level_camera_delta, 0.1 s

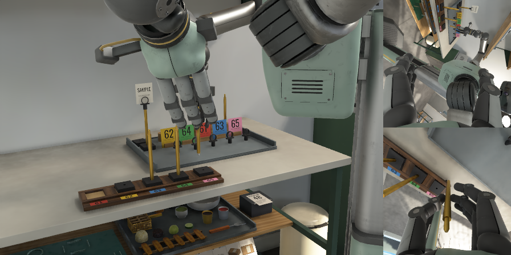R 11 351 1308, -3 100 -2, 42 3 91, 7, tips 0 -11 145, 23 22 146, 0 13 144, -23 22 146. L -5 77 590, 17 47 86, -9 -87 49, 126, tips 0 76 145, 23 -74 147, 0 -74 147, -23 -74 147. Base. Camera 527, -1 27 96, 100 3 0

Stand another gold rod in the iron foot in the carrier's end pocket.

R507504468500451499493t500511495i500500500m500488495r500500500 L500500500i500500500m500500500r500500500 B500500500
